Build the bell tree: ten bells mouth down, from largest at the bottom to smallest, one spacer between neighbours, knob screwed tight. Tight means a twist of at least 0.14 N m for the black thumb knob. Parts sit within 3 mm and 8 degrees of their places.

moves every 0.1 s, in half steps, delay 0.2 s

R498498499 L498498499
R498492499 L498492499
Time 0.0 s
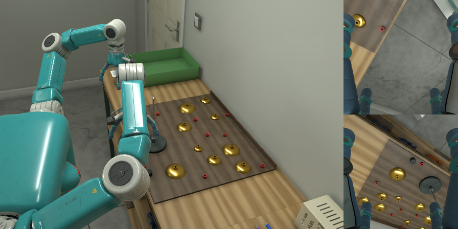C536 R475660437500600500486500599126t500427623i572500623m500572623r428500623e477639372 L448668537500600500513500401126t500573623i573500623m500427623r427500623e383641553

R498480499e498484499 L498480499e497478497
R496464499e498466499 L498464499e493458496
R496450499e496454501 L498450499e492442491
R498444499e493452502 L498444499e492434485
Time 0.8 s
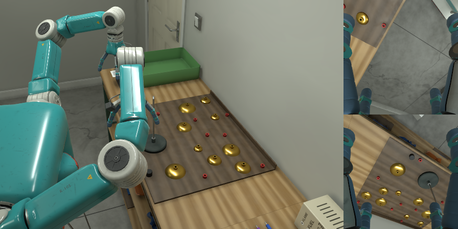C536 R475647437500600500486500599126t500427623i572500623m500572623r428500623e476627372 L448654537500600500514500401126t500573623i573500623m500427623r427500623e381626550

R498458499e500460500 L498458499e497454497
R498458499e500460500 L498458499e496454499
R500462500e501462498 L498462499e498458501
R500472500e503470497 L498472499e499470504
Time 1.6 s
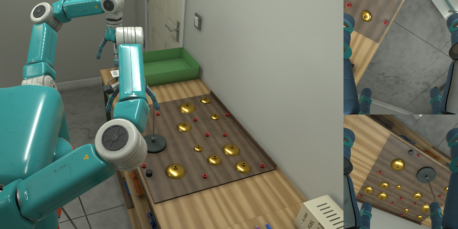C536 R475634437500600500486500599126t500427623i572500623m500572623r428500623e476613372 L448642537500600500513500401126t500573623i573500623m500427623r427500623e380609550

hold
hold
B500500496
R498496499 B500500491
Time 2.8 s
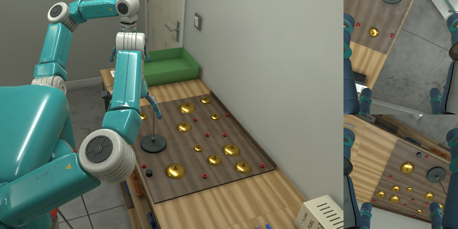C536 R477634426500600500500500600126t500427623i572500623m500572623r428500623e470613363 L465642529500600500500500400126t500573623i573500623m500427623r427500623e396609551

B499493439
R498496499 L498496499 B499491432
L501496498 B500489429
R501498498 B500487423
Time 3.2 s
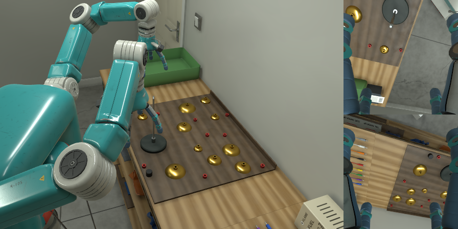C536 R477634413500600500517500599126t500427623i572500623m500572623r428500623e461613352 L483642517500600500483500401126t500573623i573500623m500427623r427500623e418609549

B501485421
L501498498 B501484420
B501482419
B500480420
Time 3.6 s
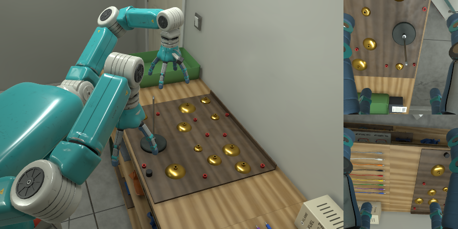C536 R476634395500600500539500592126t500427623i572500623m500572623r428500623e446613340 L504642495500600500461500408126t500573623i573500623m500427623r427500623e447608541

B500477421
R498496499 B500474421
B499472420
B499470421
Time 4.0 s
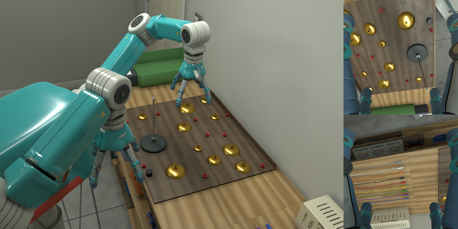C536 R470634376500600500560500580126t500427623i572500623m500572623r428500623e428613330 L522642465500600500440500420126t500573623i573500623m500427623r427500623e478608525

L498496501 B499467422
B499465426
B498462428
B498460429
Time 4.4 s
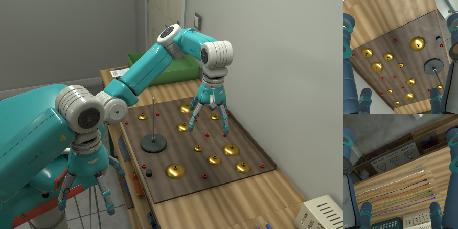C536 R460634358500600500578500562126t500427623i572500623m500572623r428500623e407613324 L533642431500600500422500438126t500573623i573500623m500427623r427500623e505608500

B498457435
B497455442
B497452447
B496450446
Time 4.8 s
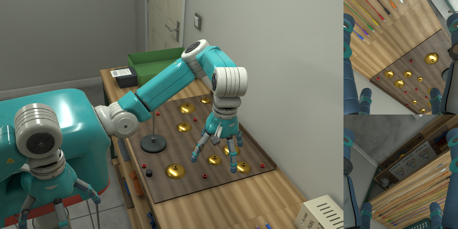C536 R446634343500600500591500541126t500427623i572500623m500572623r428500623e386613323 L535642396500600500409500459126t500573623i573500623m500427623r427500623e525608469

B497447453
B496446452
L499498504 B497444452
B498443447
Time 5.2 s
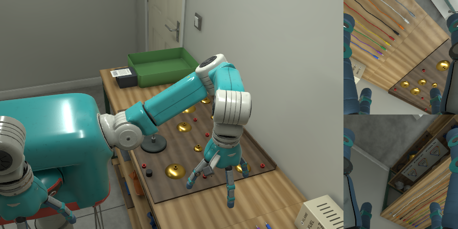C536 R435634335500600500597500525126t500427623i572500623m500572623r428500623e372613326 L531642372500600500403500475126t500573623i573500623m500427623r427500623e535608445

B500442444
B502441455
B504441461
B506439476
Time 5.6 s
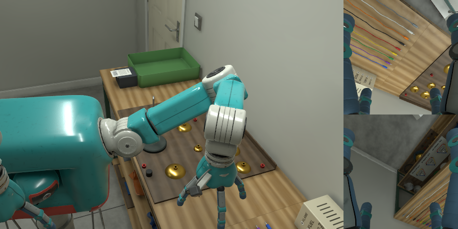C536 R426634332500600500599500514126t500427623i572500623m500572623r428500623e363613330 L526642358500600500401500487126t500573623i573500623m500427623r427500623e538608429

L500496500 B507438499
B506437509
hold
L500496508
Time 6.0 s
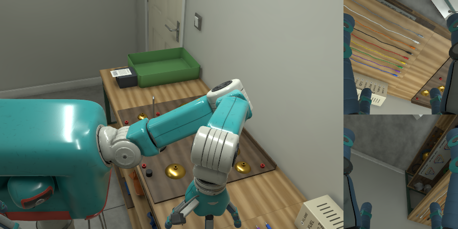C536 R418634328500600501600500504126t500427623i572500623m500572623r428500623e354613334 L521642344500600501400500496126t500573623i573500623m500427623r427500623e540608412

hold
hold
hold
hold
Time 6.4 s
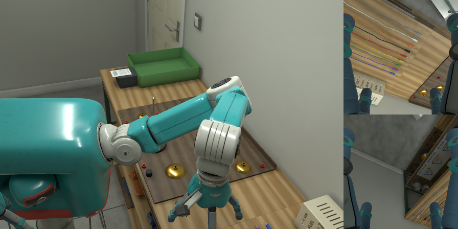C536 R420634329500600500600500506126t500427623i572500623m500572623r428500623e356613333 L522642348500600500400500494126t500573623i573500623m500427623r427500623e540609415

hold
hold
hold
hold
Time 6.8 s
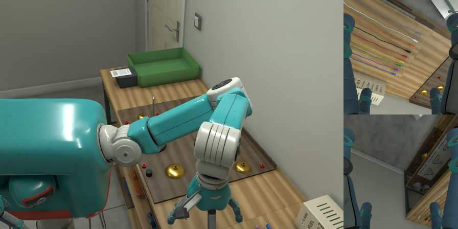C536 R420634329500600500600500505126t500427623i572500623m500572623r428500623e355613333 L522642347500600500400500495126t500573623i573500623m500427623r427500623e540609414

B500500500
B497500501
B492499507
B488499515
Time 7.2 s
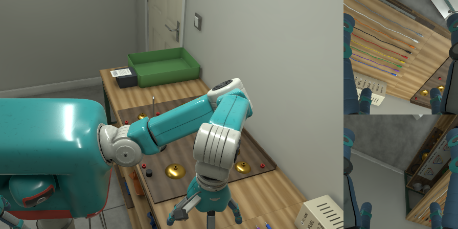C536 R418634329500600500600500503126t500427623i572500623m500572623r428500623e355613334 L520642345500600500400500497126t500573623i573500623m500427623r427500623e540609413

B479501500
B472501502
B465502504
B457502507
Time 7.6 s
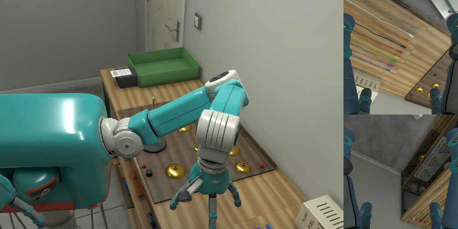C536 R421634338500600501600500508126t500427623i572500623m500572623r428500623e356613339 L523642359500600501400500492126t500573623i573500623m500427623r427500623e539609425

B451502512
B446502516
B441501520
B436501523
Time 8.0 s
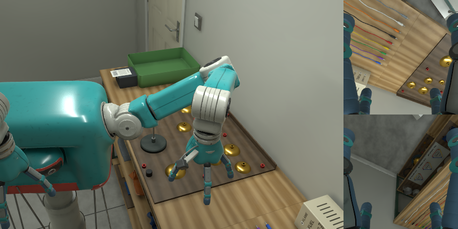C536 R421634358500600500599500510126t500427623i572500623m500572623r428500623e356613357 L522642381500600500401500490126t500573623i573500623m500427623r427500623e537609446

B433502524
L500496506 B431502526
R499498502 B429502529
B427501531
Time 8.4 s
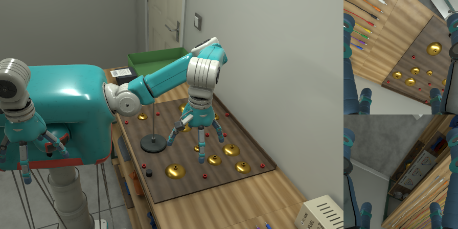C536 R420634387500600500599500514126t500427623i572500623m500572623r428500623e356613382 L520641414500600500401500486126t500573623i573500623m500427623r427500623e533609478

L499498504 B427501534
B428501535
B430500537
B432500538
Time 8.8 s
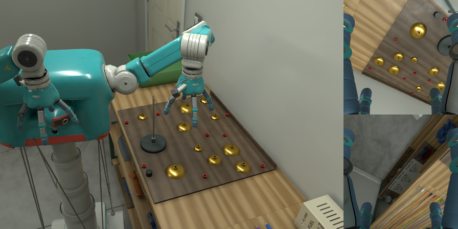C536 R418634419500600500598500519126t500427623i572500623m500572623r428500623e354613411 L517641451500600500402500481126t500573623i573500623m500427623r427500623e527609515

B434499536
B438499535
B442500532
B447500531
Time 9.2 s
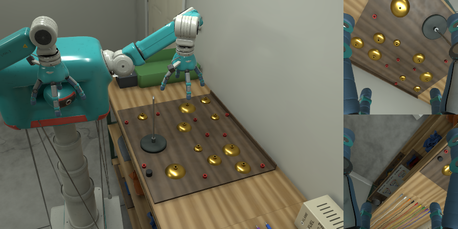C536 R417634449500600500597500525126t500427623i572500623m500572623r428500623e353613437 L513642488500600500403500475126t500573623i573500623m500427623r427500623e519609552

B452499530
B458499528
B465500524
B471500522
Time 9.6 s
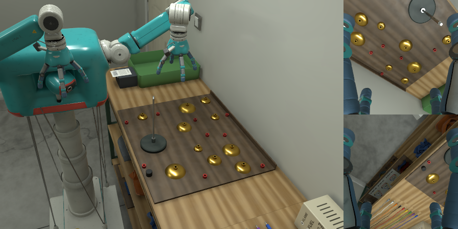C536 R414634472500600500596500529126t500427623i572500623m500572623r428500623e350613458 L508642515500600500404500471126t500573623i573500623m500427623r427500623e511609581

B478500522
B486500519
L500498500
hold
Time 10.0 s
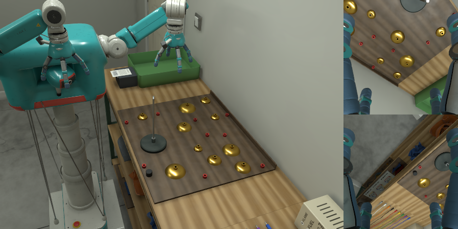C536 R412634484500600500595500532126t500427623i572500623m500572623r428500623e349613470 L506641529500600500405500468126t500573623i573500623m500427623r427500623e506609597

L502498494
hold
hold
hold
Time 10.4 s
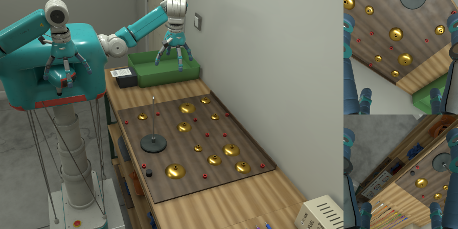C536 R414634485500600500594500534126t500427623i572500623m500572623r428500623e351613471 L506642531500600501406500466126t500573623i573500623m500427623r427500623e504609601

hold
hold
hold
hold
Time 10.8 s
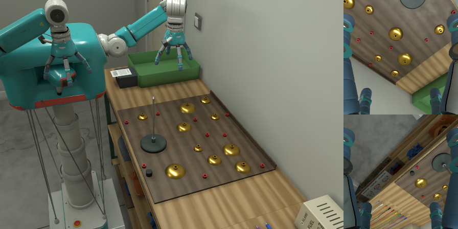C536 R414634485500600500594500534126t500427623i572500623m500572623r428500623e351613471 L506642532500600500406500466126t500573623i573500623m500427623r427500623e504609601

B500500500
L500498500
R500498500 L502500501
L506504502500498500500
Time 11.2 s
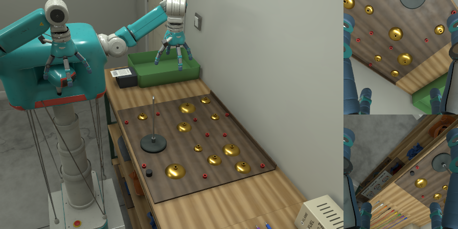C536 R414634485500600500594500534126t500427623i572500623m500572623r428500623e351613471 L506642532500600500406500466126t500573623i573500623m500427623r427500623e504609601

L508506500501496498500e498498501
L513510499501494498500e495494503
L515514500501492498500e496496505
L518518501499490498500e498498506
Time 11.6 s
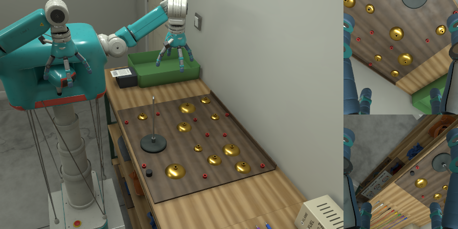C536 R414634485500600500594500534126t500427623i572500623m500572623r428500623e351613470 L508643532501600501407501464126t500573623i573500623m500427623r427500623e504609601

L522520504499490498500e498498508
L526524505501490498500e498500506
L529528506501488496500e496500505
L533532509499486496500e495498509
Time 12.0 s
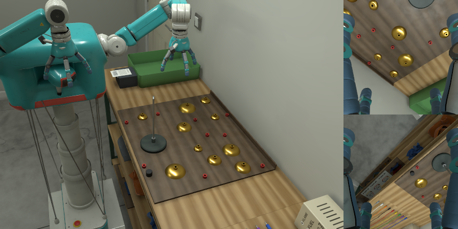C536 R414634485500600500594500534126t500427623i572500623m500572623r428500623e351613470 L512648532502600500409502458126t500573623i573500623m500427623r427500623e504609603

L536534512499486496500e495498511
L539536517499486496500e495498511
L540540522499484496500e494500513
L540542526499482496500e496500513
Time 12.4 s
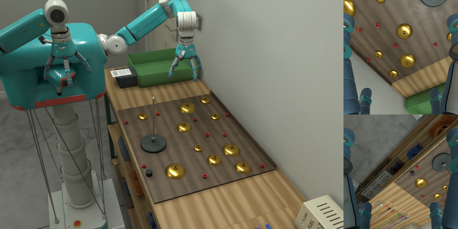C536 R414634485500600500594500534126t500427623i572500623m500572623r428500623e351613471 L520656534504600501414504448126t500573623i573500623m500427623r427500623e503608604

L541544530501482496500e496502515
L542546535499484496500e494502515
L540550541499484496500e493504519
L539550546499482496500e495504519
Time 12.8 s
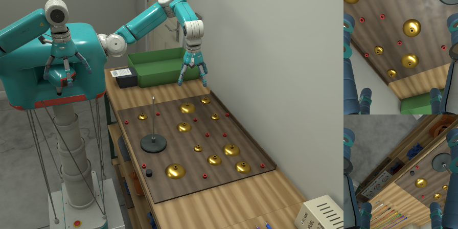C536 R414634485500600500594500534126t500427623i572500623m500572623r428500623e351613470 L529666540507600502422507438126t500573623i573500623m500427623r427500623e502609607

L536552550501482496500e495506519
L533556553501484498500e494506521
L527558558499484498500e494510521
L522556560499484498500e491510524
